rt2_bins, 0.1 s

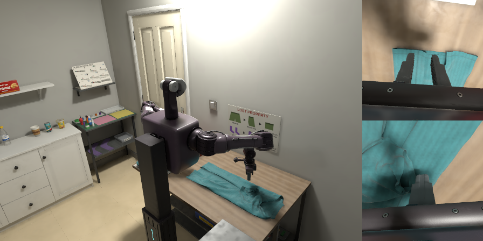R 518 -206 83, 5 0 -100, 83 56 4, 0. L 405 254 152, -1 -5 -100, 100 -1 -1, 27. Base. Camera -697 -884 1100, 63 68 -39, 71 -70 -7

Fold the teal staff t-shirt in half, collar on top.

0 128 128 130 128 127 129 255 128 128 128 128 128 128 192 128 128 128
